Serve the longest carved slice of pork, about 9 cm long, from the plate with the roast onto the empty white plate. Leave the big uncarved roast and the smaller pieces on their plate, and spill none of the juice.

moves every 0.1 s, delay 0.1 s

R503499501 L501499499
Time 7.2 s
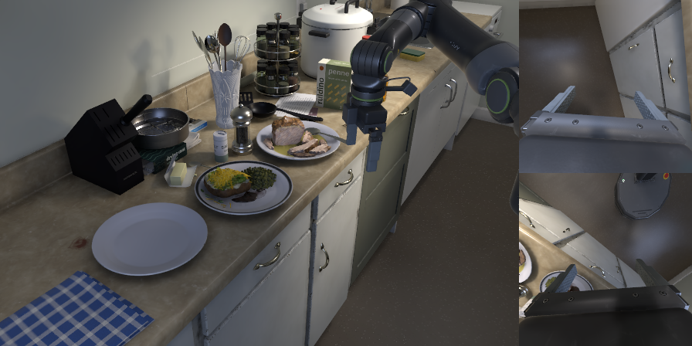C532 R553633482500600500519500402110e597571540 L506673315457590505445470578110e595657316

R502499501499502500500
R500500501499504499493e500506502
R498502503497508497500e499516503
R495504504495513495484
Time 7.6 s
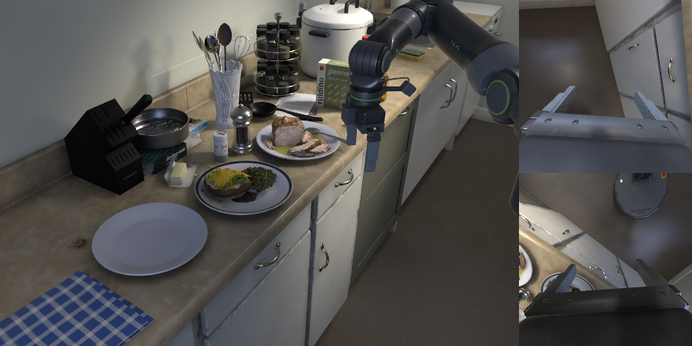C532 R553634482501600498515498401110e597570540 L507673314457590505445470578110e595658316

R493505507493519494500
R490508509492524493491 L502501500
R489508510492527492500
R488508512491527492491
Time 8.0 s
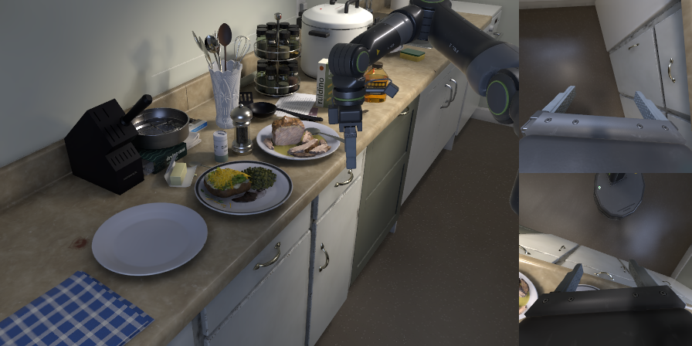C532 R548637486509598485482487402086e598573541 L507674315457590505445470578110e595657316

R487509516492528492500
R487509517493529492491
R487510520493529493500
R487510523493529493491
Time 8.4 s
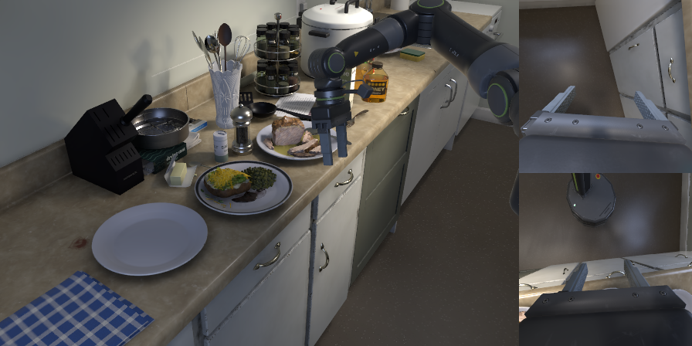C532 R541642493511594468440480422067e600575542 L506673315457590505445470578110e595657316

R487510525494528493500
R488511527494528494491
R489511530494529494500
R491510533495530494492
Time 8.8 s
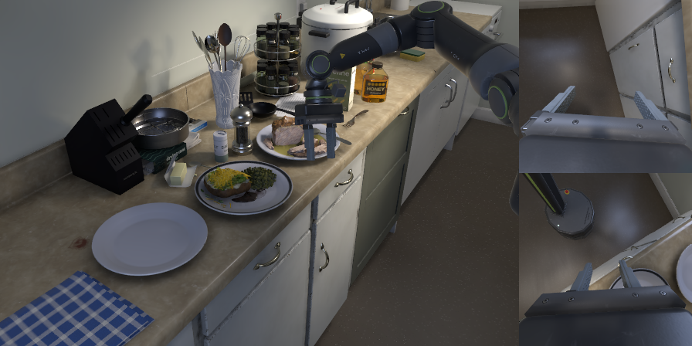C532 R535647503505589456414481453049e602578542 L506673315457590505445470578110e595657316

R492511536496530494500
R494511540496529494491
R496511543496529495500
R498511546497530496497
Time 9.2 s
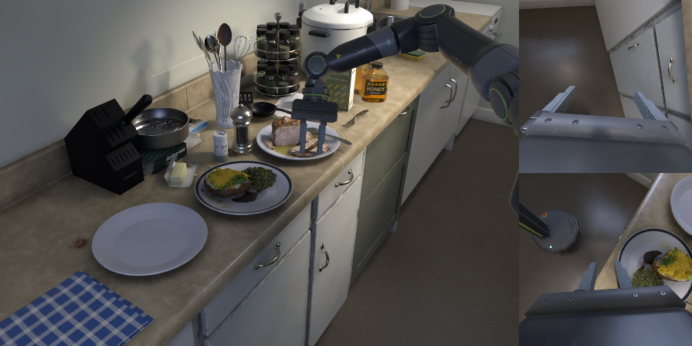C532 R530653523489585449401490504032e604580543 L507673315457590505445470578110e595657316

R501510548498530496500
R504509549498530496500
R506508550498529497500
R509507551499528498500
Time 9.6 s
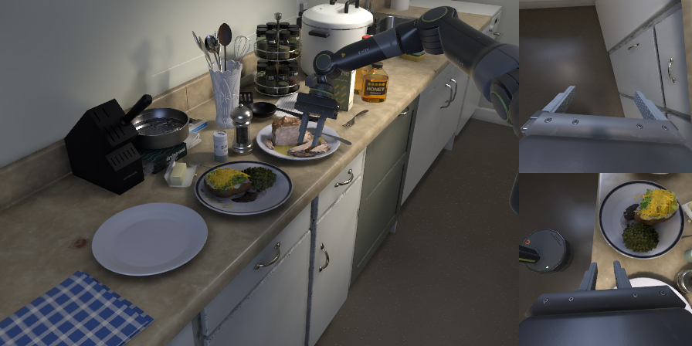C532 R530658545472584454413497549029e608582544 L507673315457590505445470578110e595657316

R512505551499527498500
R515503549500525498500
R515502543500522499500
R513500535500518500500
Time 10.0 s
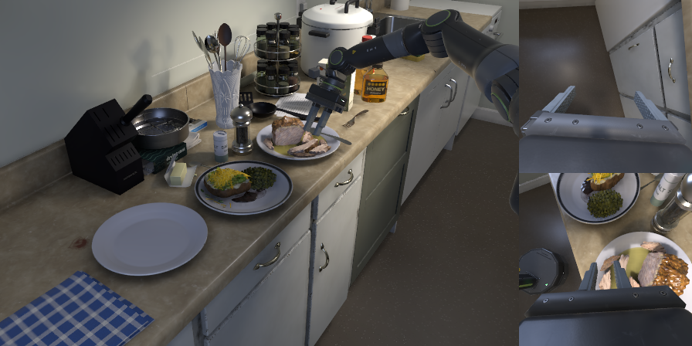C532 R535661568458585467439500579029e611584544 L507673315457590505445470578110e595657316

R511499525501513500500
R508498515501508500500
R505498507
R503498501500501500500
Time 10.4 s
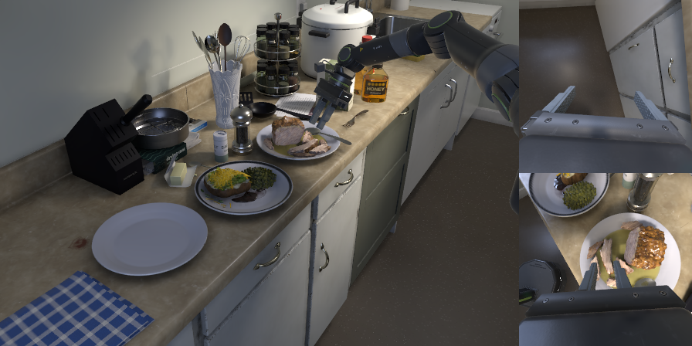C532 R539661578453585475454500589029e613584545 L507673315457590505445470578110e595657316

hold
hold
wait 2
R503498498
R504497497
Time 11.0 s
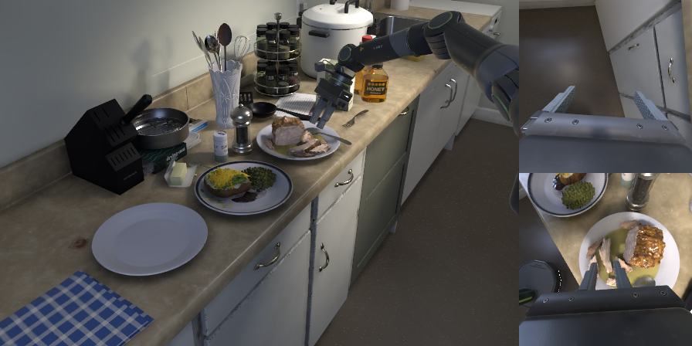C532 R539661578453585475454501589029e613585545 L506673315457590505445470578110e595657316

R503497496
hold
hold
hold
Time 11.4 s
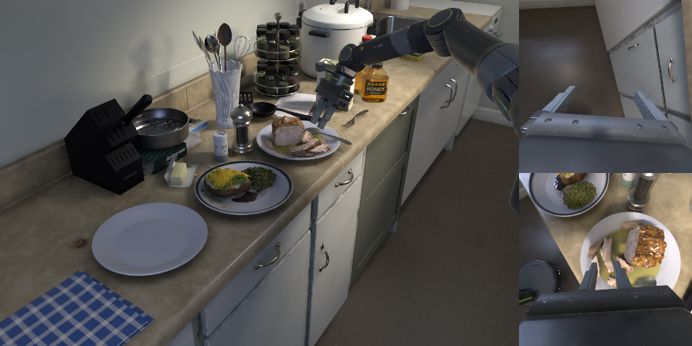C532 R540661578453585475454501589029e613583545 L507673315457590505445470578110e595657316

R501502499501499500500
R499507499501497500500
R496514498500495501500
R493521497500494501500
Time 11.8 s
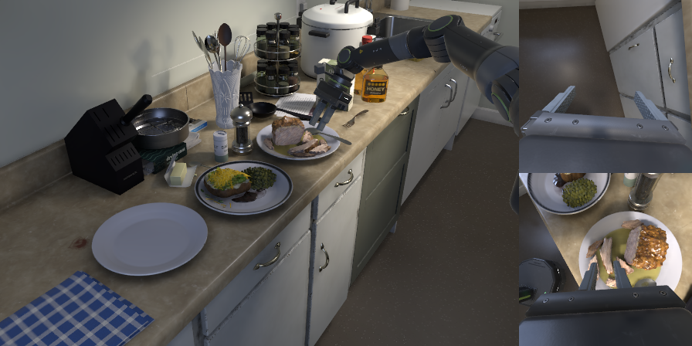C532 R539663578454585474451500587029e613587545 L507673315457590505445470578110e595657316

R492523496500495500500
R492520494501496500500
R493516493501498500500
R495512493
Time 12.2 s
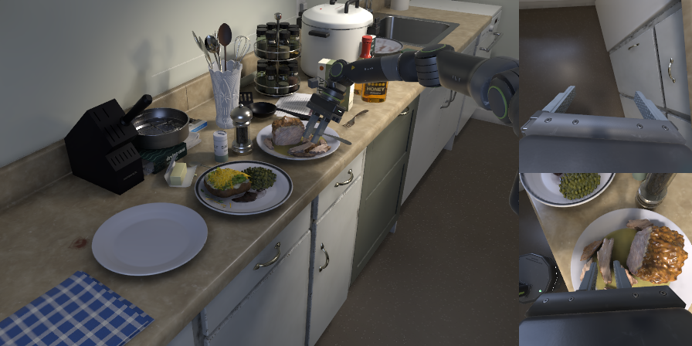C532 R534674576456585471445499583029e609603543 L506673315457590505445470578110e595657316

R496509495
R497508496500500500496
R499506497
R499505497
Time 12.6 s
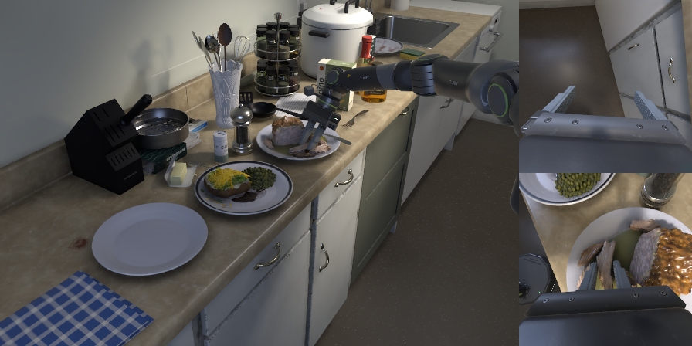C532 R532678574456585471445500583029e606609541 L507673314457590505445470578110e595657316

R500503498500500500496
hold
R501499499500501500496
hold
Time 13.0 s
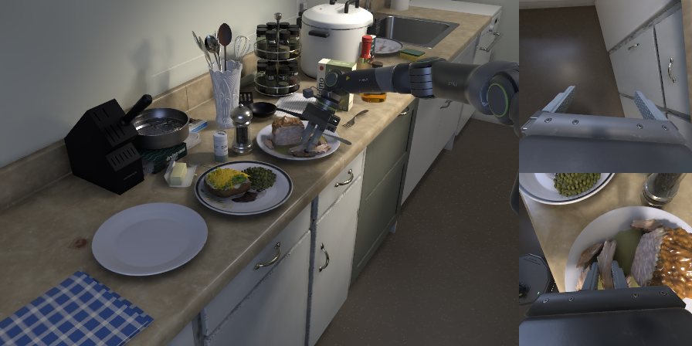C532 R532679574456585471445500583023e605610540 L507673315457590505445470578110e595657316

R501499499501500500496
hold
hold
R502496499
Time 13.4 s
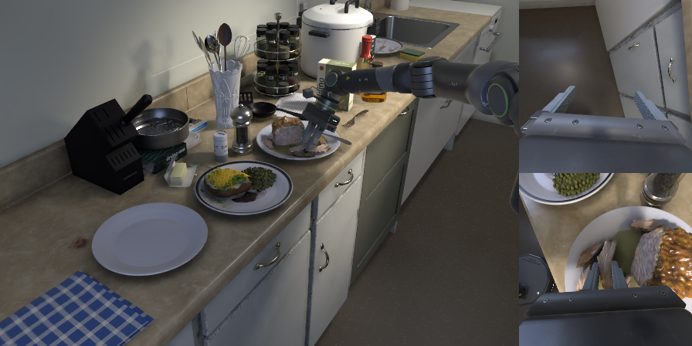C532 R532679574456585471445500584021e606610541 L507673315457590505445470578110e595657316

R502491499500500501506
R501485498
R501479498500500500500
R501476497
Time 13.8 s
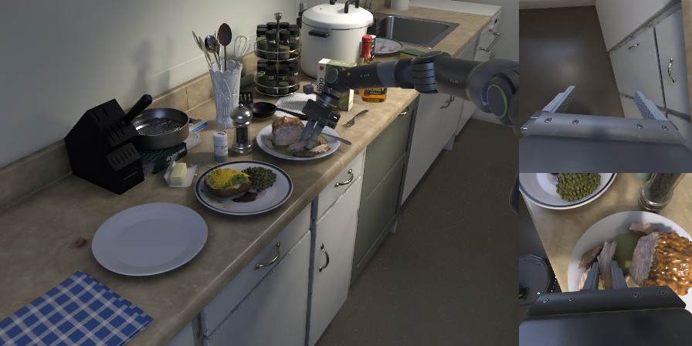C532 R531675574455585471445499584021e607607542 L506673315457590505445470578110e595657316

R500475496
R499475496
R498475496
R499481496
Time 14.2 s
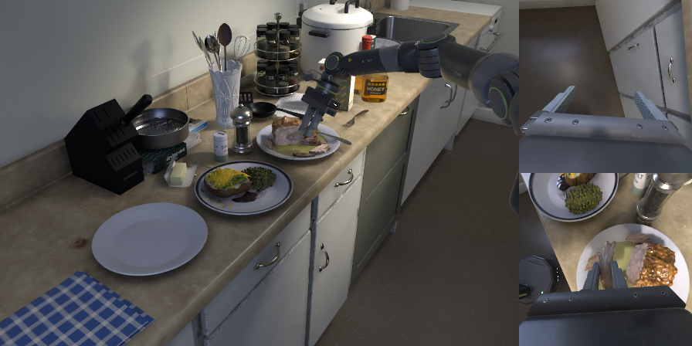C532 R530665573456585472445499584021e609597544 L507673315457590505445470578110e595657316

R501488496
hold
hold
R502498499500500500506
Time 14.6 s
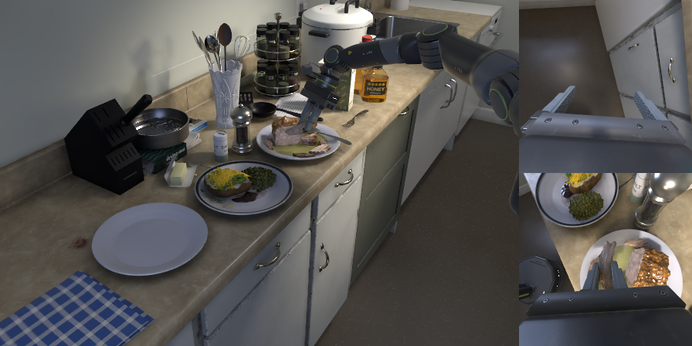C532 R530661572456585471445499584021e609592544 L507673315457590505445470578110e595657316

hold
hold
hold
hold
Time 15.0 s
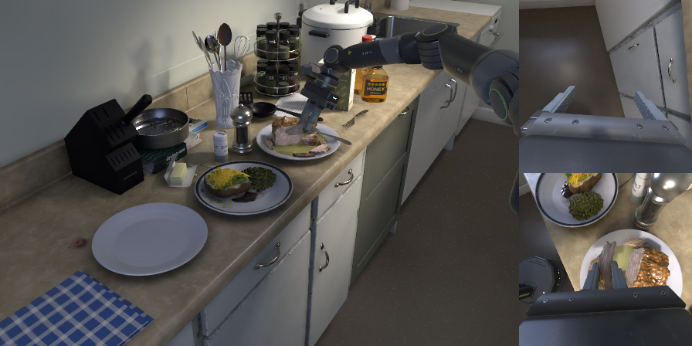C532 R530661572456585471445500584021e609592544 L506673315457590505445470578110e595657316

hold
hold
hold
hold
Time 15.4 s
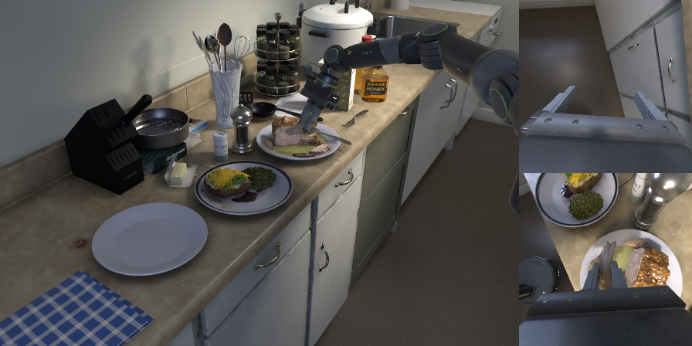C532 R530661572456585471445500584020e609592544 L506673315457590505445470578110e595657316

hold
R499498495
R495498490
R489497483500501501500
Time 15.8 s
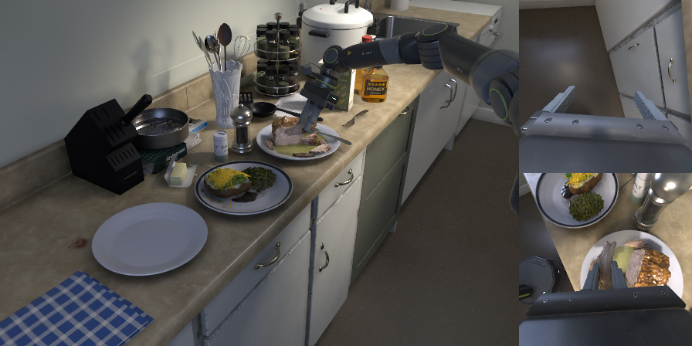C532 R529661571456585471445500584020e609592544 L507673315457590505445470578110e595657316

R483496476500503501500
R477496469500503500500
R472496463500503501500
R470496460500504501500
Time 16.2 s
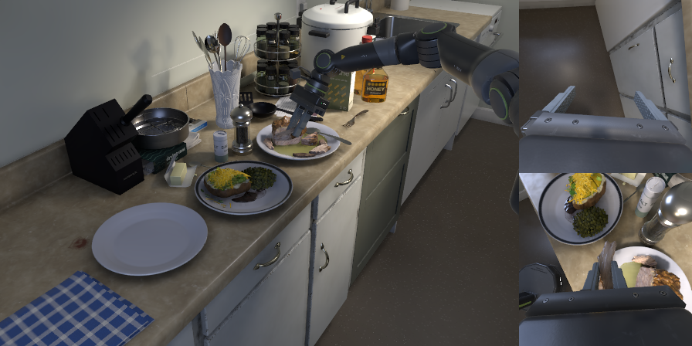C532 R519660560455585473448500586020e608591544 L507673315457590505445470578110e595657316

R469495460499504501500
R469495460499503501500
R469496459500503501500
R468496459500504501500
